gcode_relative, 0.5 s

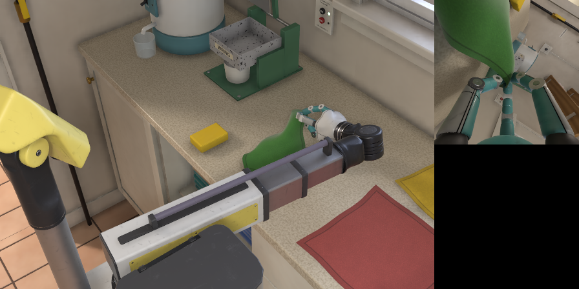R 219 -616 1024, 96 1 -28, 28 -2 96, 5, tips 0 -8 146, 9 8 148, -9 8 147. Camera -737 270 2114, 63 -39 -67, -57 -82 -6

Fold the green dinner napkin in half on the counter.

G91 G1 X-2.2 Y-133.5 Z-63.3 A-0.4 B16.4 C0.2 S0.0
